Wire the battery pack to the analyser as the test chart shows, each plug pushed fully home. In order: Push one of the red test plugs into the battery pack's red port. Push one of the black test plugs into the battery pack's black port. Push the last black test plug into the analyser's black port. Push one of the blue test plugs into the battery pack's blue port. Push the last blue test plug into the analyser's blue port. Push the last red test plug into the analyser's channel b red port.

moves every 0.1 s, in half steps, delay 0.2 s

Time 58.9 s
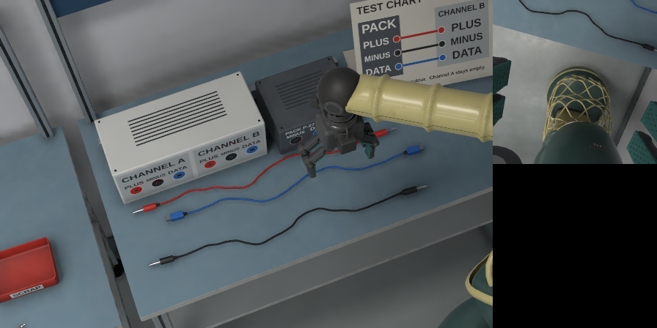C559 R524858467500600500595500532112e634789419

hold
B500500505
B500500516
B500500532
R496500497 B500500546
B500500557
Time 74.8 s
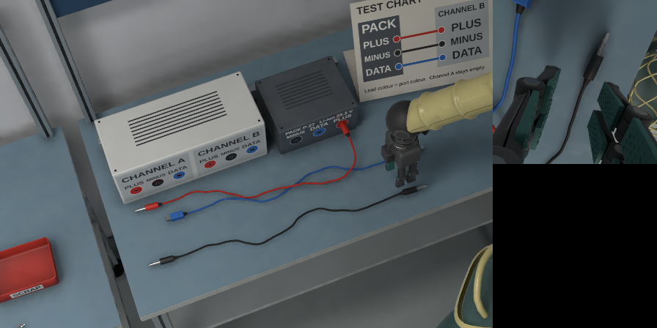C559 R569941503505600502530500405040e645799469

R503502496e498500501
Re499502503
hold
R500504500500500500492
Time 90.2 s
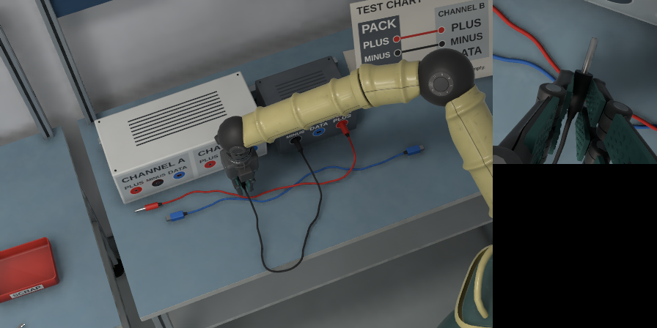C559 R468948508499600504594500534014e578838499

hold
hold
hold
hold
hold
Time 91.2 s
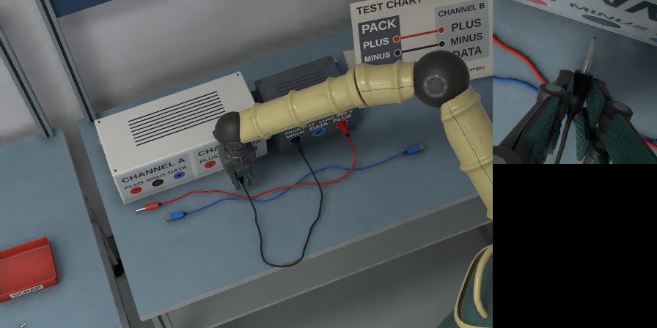C559 R467948511499600505594499534014e577839500

R495498507
R498500508
R498500508
R496500509e500510509
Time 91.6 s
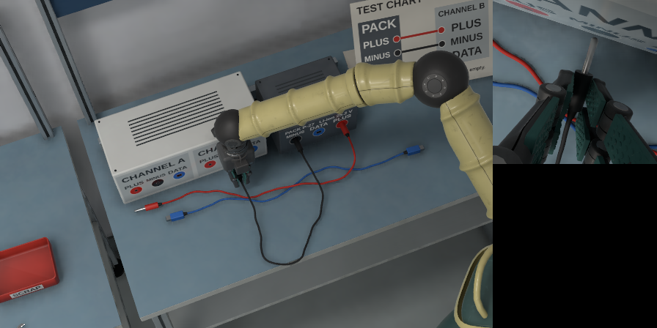C559 R467948513498600505594500535014e577840500

R496500509
R497500511
R494498510
R493498508
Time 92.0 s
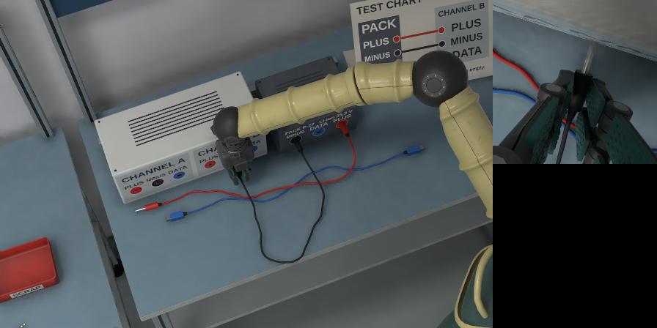C559 R466948515498600505594500534014e577842501

R495498507
R496498509
R494498510
R494498510
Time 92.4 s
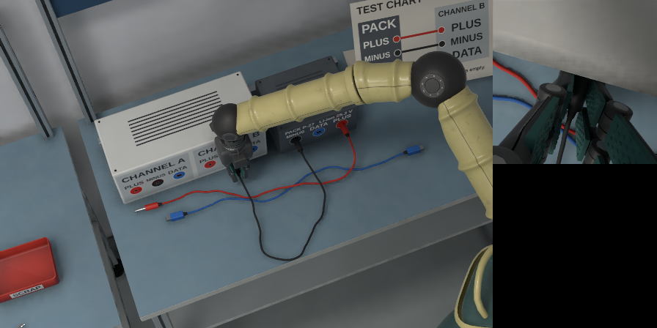C559 R465948517498600505594500534014e576843502

R494498510
R493498513
R492498514
R493498516
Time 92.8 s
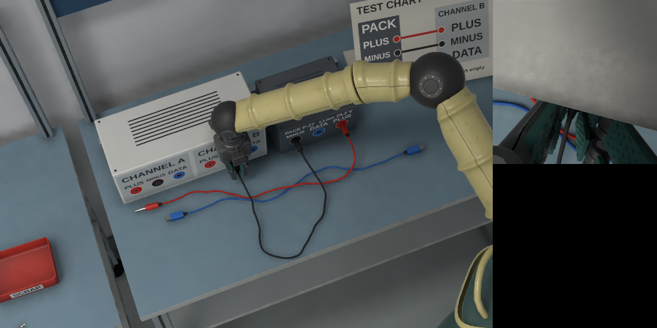C559 R465948518499600504594500534014e575844502

R492498514
R492498514
R493498516
R493498516
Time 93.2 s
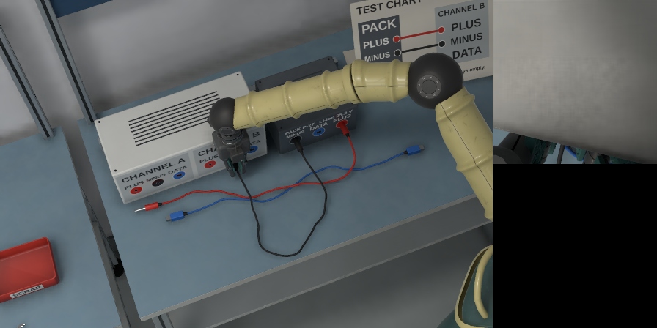C559 R464948521499600504594500534014e575845503

R490498519
R498500501501500502500
hold
hold
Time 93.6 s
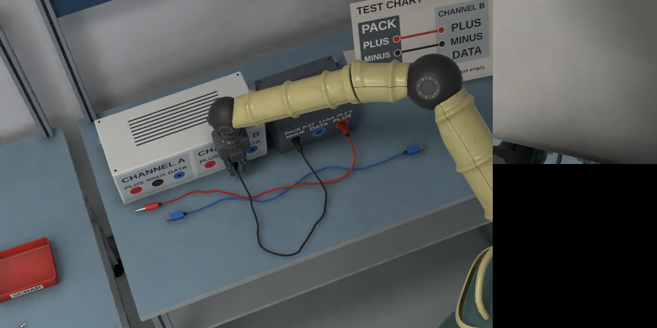C559 R464948521499600504594500534014e575845503

hold
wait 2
R497498499503498501500
R498498497
hold
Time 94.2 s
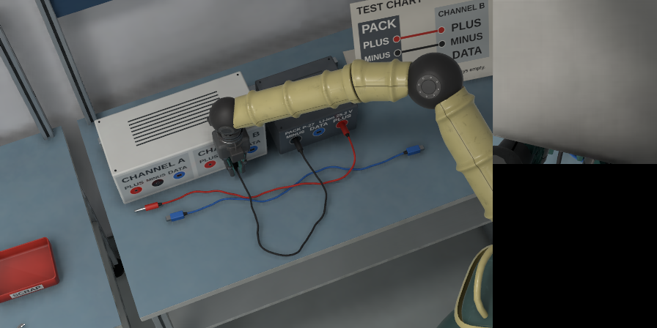C559 R464948521499600504594500534014e575844502

R500496496
hold
hold
R499498498500500500500
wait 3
R500500500500500500500
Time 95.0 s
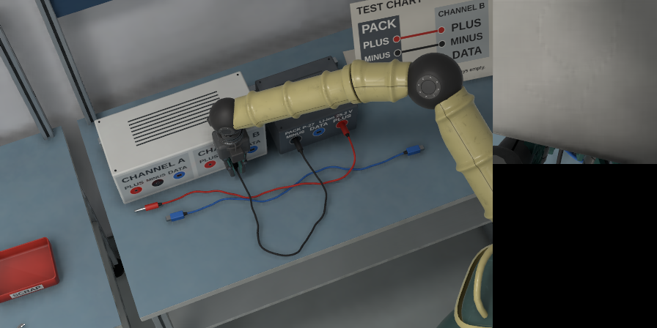C559 R464948521499600505594500534014e575844502

hold
hold
hold
R499500498500500500514
R499500498500500500508
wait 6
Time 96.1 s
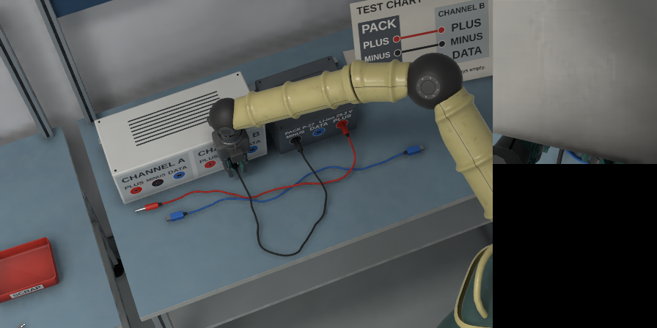C559 R464948520499600505594500534023e575844502

R502496499500500500517
R502482492
R505464481501502502500
R513444461501512502500
R526434449500524500500e528444468
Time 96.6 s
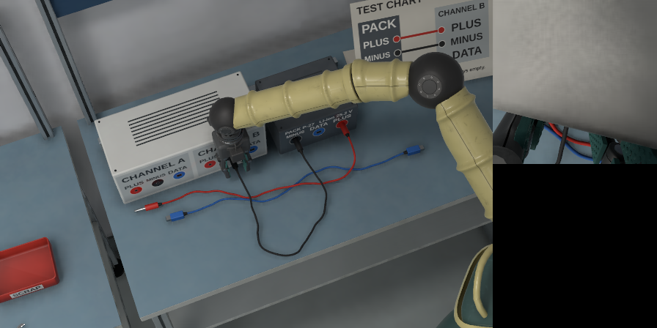C559 R464944519498600505594500534039e576841500

R547444453499538498500e540440469
R570464470499548498500e552438471
R594486496500548500500e568444483
R609498515498546501500e578454493
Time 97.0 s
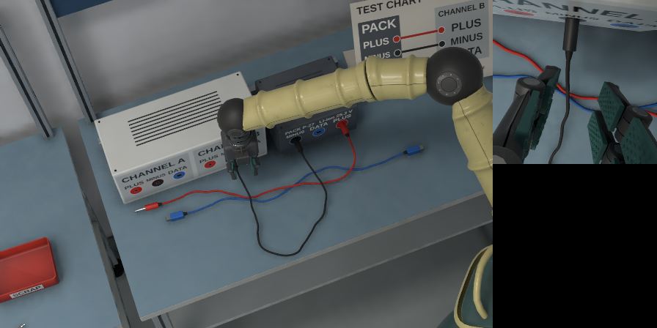C559 R475933509499600506600500507039e585828493

R617504525497544499500e582460496
R617504525499542498500e580464492
R615504526499544498500e578466489
R616502527499544498500e576468485
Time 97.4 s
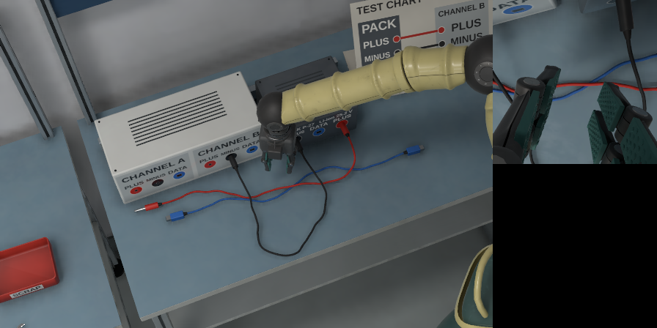C559 R499933514501600505596501474039e603818492

R615502526499544498500e575470483
R615504526499544498500e573472483
R613504527499544498500e569474480
R612504525501544497500e567478477
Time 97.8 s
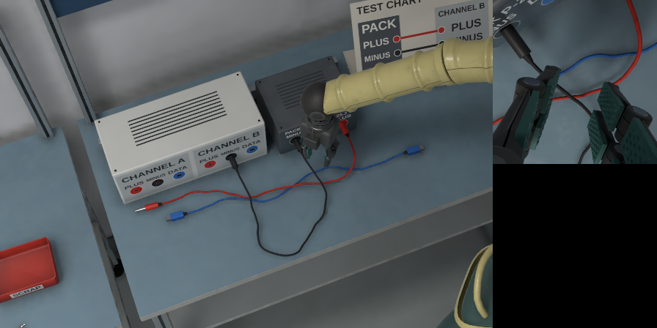C559 R525934520502600504582501443039e620811488

R615504526501544497500e568480474
R615504526499544498500e565480473
R615506526499542498500e562482475
R612514525501540497500e555486476
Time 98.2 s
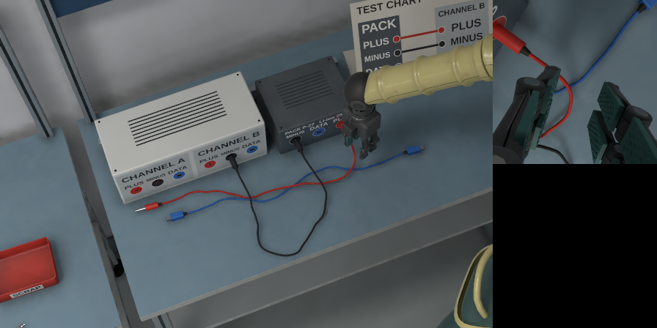C559 R550935525503600503559500419039e636807483

R602526523501538497500e543494483
R587534521501532497500e527498492
R562530516501522497500
R534518508501512497500
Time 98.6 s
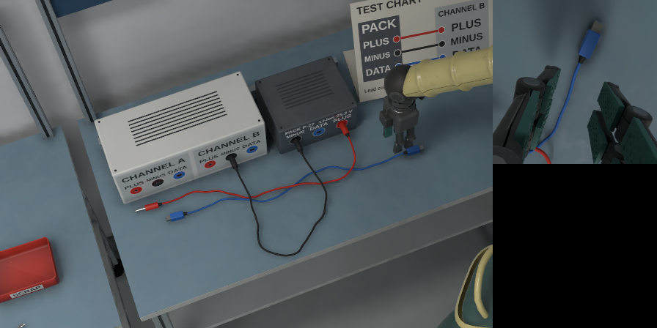C559 R572940530504600502534500406039e647805480

R514508504
R503502501
R500500500500500500500
hold
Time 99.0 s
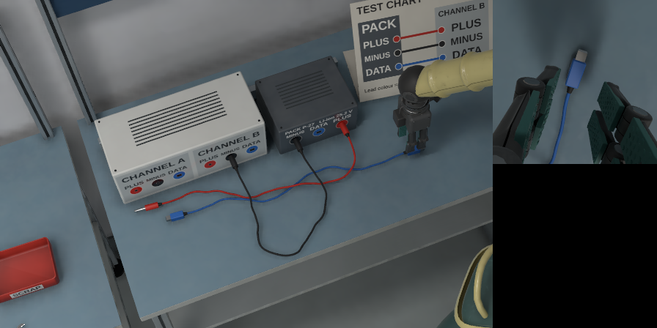C559 R577943532505600502528500404039e648805480

R500502500500500500492
R498516501500502500500
R498534501500504500500
R498554501500504500500e469514526
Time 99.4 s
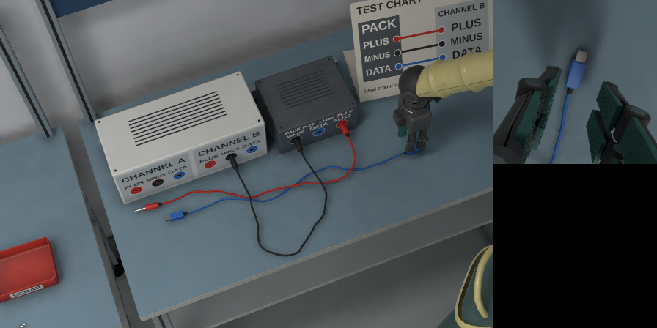C559 R577944532505600501528500404031e647805480

R498564501e464520534
R498552501500502500500e469516526
R500532500500502500469e481510515
R501512497e494504506
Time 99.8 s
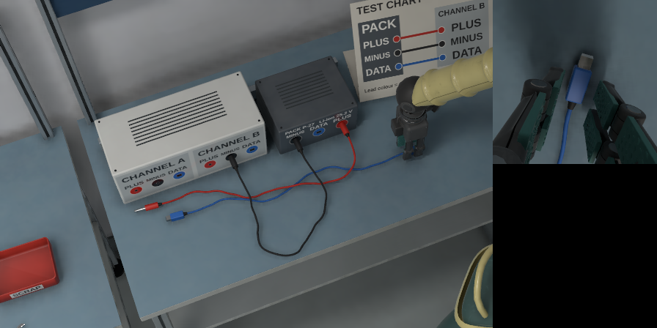C559 R576957532505600501525499403031e639809486

hold
hold
hold
hold
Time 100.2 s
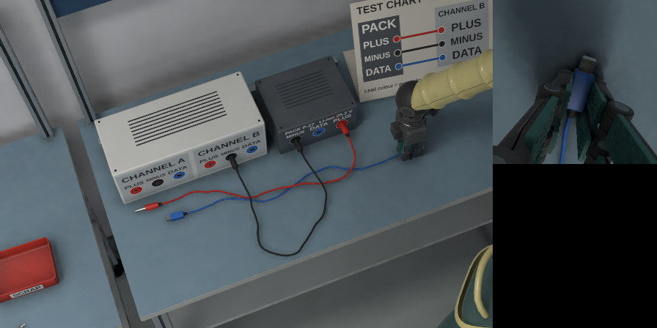C559 R577958532505600501525500403016e638809487

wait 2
R500484500500496500500
R497462499500488500500
R488434495500474500500e548490480
R476422493500460500500e558494484
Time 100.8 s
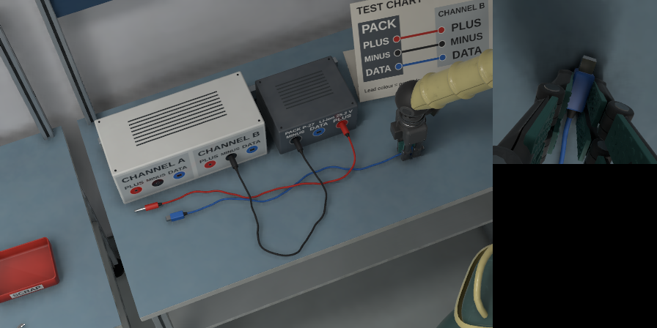C559 R576956532505600501528500404016e641808485

R458438491500450500500e536502498
R444464490500446500500e513512516
R434484488500444500500e495520528
R433494487500444500500e487522535
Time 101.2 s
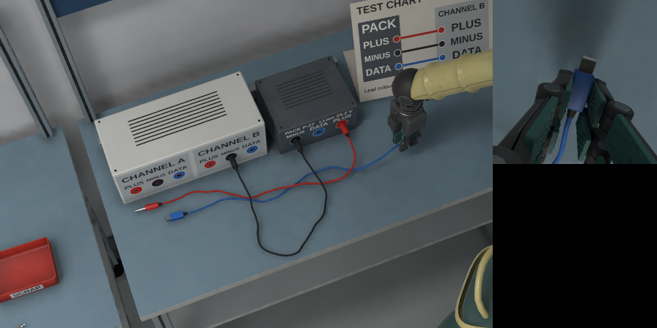C559 R570942530504600503557500418016e649808485

R430498486500444500500e481524536
R429498487500442500500e478526535
R430500486498442501500e476526536
R430498486499444503500e476526536
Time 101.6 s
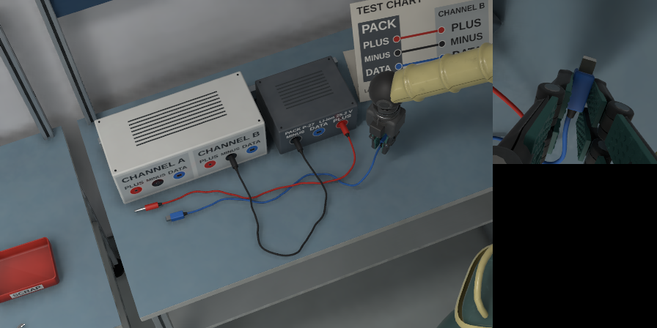C559 R555941528503600505586499450016e644814492

R432500485499444503500e474528535
R431500488501444502500e470528533
R430500489501444502500e467530532
R432504492500446500500e465532531
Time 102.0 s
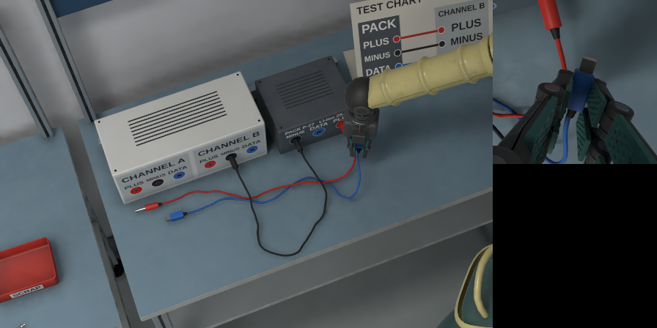C559 R539940525501600505600500492016e637819500

R444526510498458501500
R456542531499474503500
R473536538501488502500
R487518530
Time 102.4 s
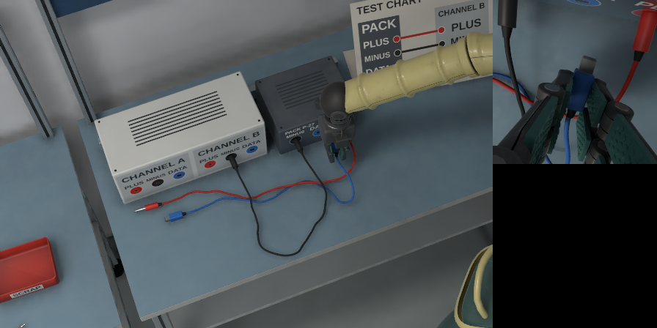C559 R526944525499600505596500527016e628827507

R494504515
hold
R500500500500500500500
hold
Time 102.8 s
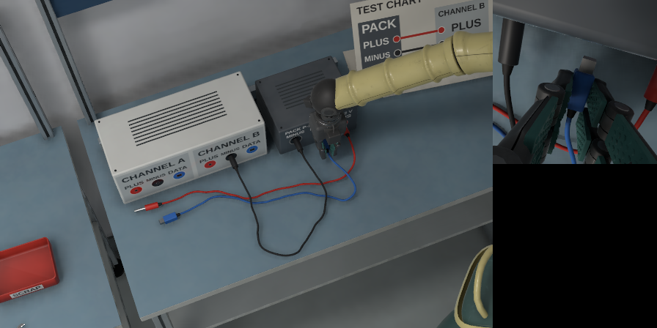C559 R523948531498600505595500530016e626829508

hold
hold
hold
R499500503
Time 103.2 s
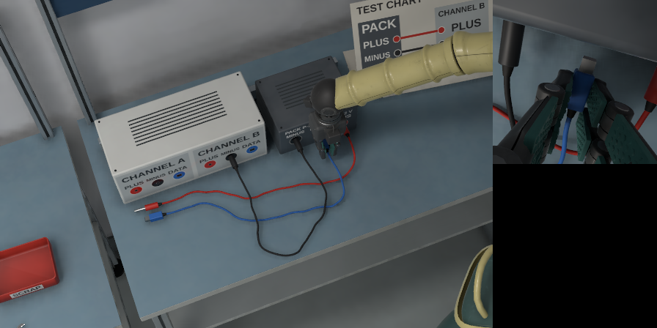C559 R523948531498600505595500531016e626829509

R499498507
R498500508
R497500506e502508508
R497500506
R498500508
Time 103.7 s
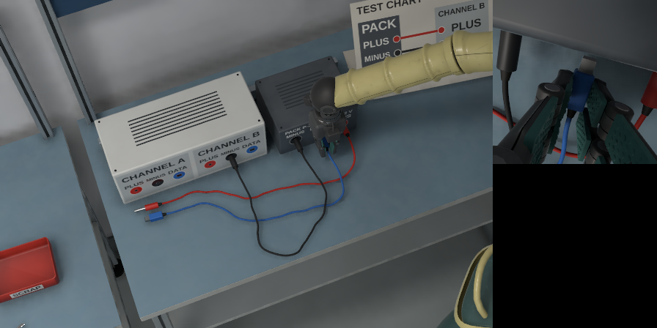C559 R522948532498600505595500531016e626831510

R498500508
R496498509
R496500509
R495500512
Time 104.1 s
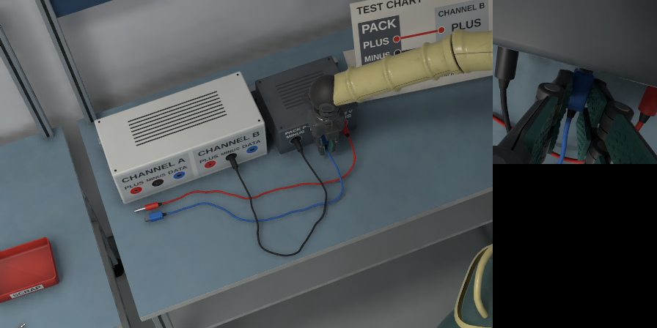C559 R522948534498600505595500531016e626831510

R497500511
R495500512
R494500515
R494500515
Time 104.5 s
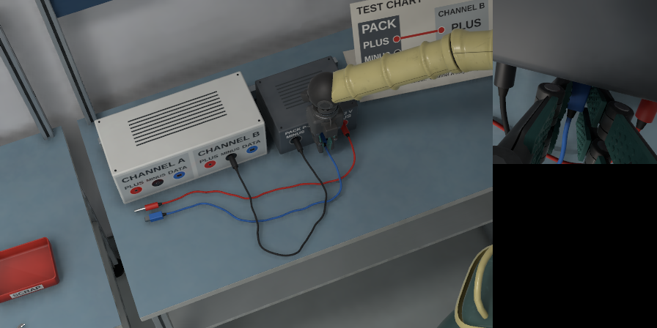C559 R521948536499600504595500531016e625832511

R494500515
R498500501
hold
hold
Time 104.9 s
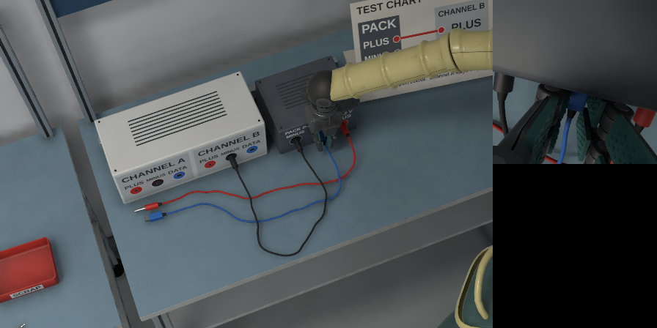C559 R521948537499600504595500531016e625832511

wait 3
R499500498
R500498496
hold
hold
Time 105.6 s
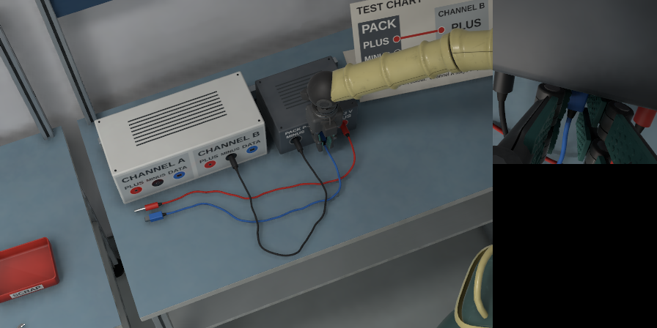C559 R521948536498600505595500530016e625832510

R499498498
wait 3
R499498498500500500515
R499498498500500500507
hold
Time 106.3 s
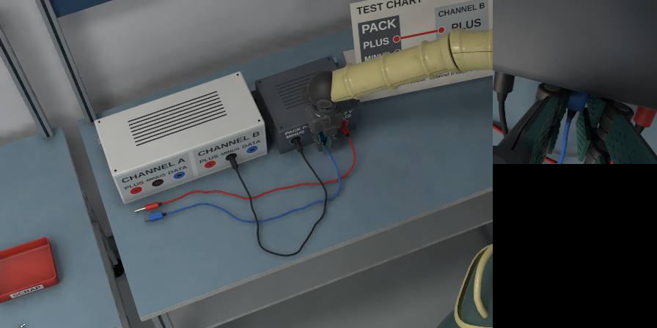C559 R521948536498600505595500530022e625832510

hold
R503496496500500500517
R503482489
R507464476500494500500
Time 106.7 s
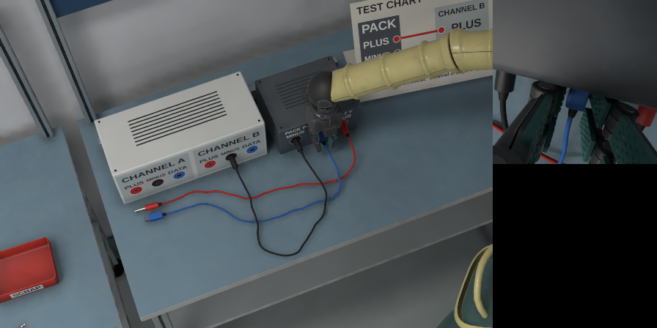C559 R521947536498600505595500530028e625831510

R515444453500480500500e540478482
R506436437500468500500e540480485
R474450437500458500500e503492494
R432474444499452498500e458506503
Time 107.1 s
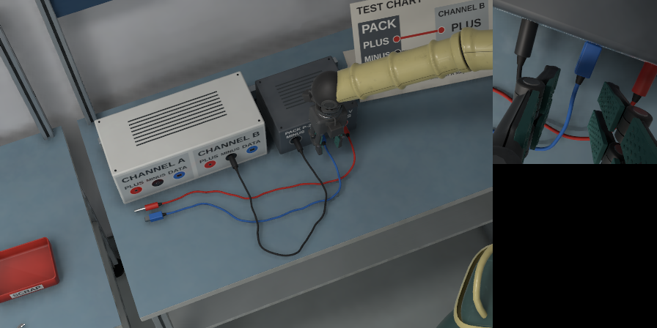C559 R523936527497600505590500543040e632827507

R398494456499452498500e420518508
R383500466500456500500e402524509
R381504467500456500500e399530508
R381504467498456501500e400534505
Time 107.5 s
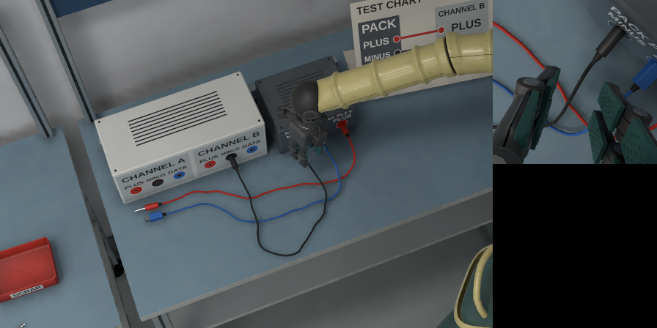C559 R504933517497600504570499572040e617830507

R380504468499458503500e400538501
R380504468501458502500e399540494
R379506467501456502500e397544491
R379506467499456503500e396548486
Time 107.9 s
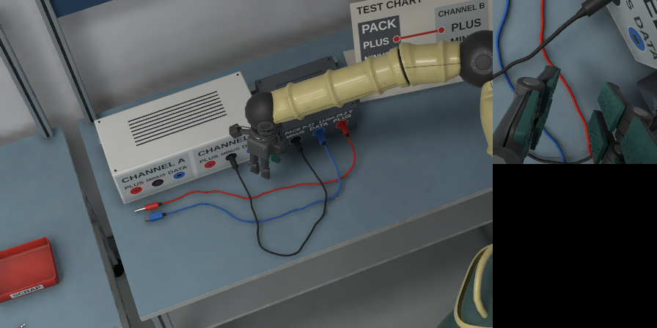C559 R478934510496600502542500591040e594838507

R380506468499458503500e398552481
R379508467501458502500e397556475
R379510467501458502500e396558469
R383516466501460502500e396562461
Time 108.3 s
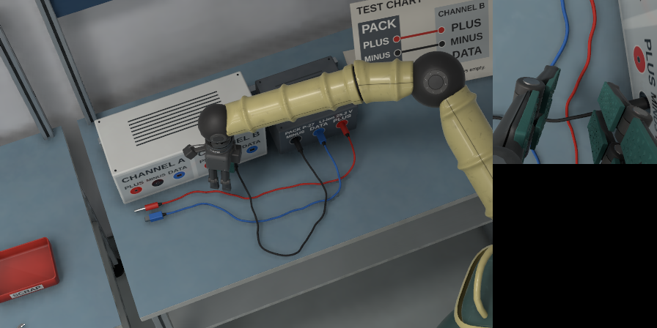C559 R451935503496600500511500599040e571849503

R394528470501464502500e405566461
R411534476501470502500
R438530484502480503500
R467520491502490503500
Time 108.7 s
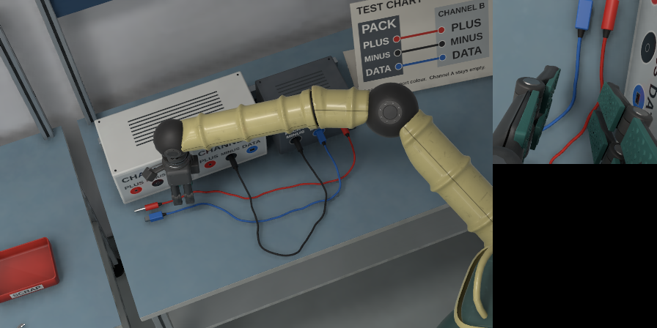C559 R428940496496600498483501599040e549863494

R489508497
R497502502
hold
hold
